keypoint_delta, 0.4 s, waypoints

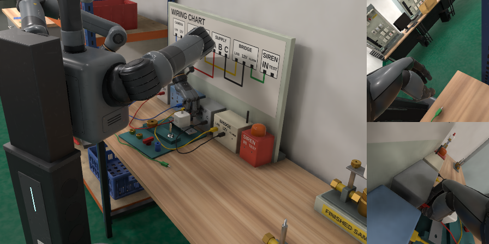R 45 681 1443, 2 100 1, 56 0 -83, 7, tips 16 35 123, 25 59 124, 6 58 124, -14 43 56. L -364 569 1502, 0 100 0, 98 0 20, 22, tips 17 -27 124, 25 -66 125, 6 -66 125, -13 -40 67. Base. Camera 747, 1 45 89, 100 -2 0

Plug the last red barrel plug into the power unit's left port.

R495503497533496512525496524t506538480i498477489m500481490r500500501 L500500500496500500505500502t500500500i500500500m500500500r500500500 B500500500
